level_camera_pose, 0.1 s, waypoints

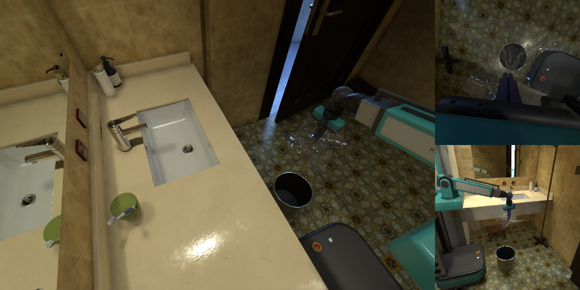R 481 774 614, 0 100 0, 56 0 -83, 2. Camera 1523, 0 80 60, 100 0 0
R620694403500600500556500417002

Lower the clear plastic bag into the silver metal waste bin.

R625719400500600500556500417004
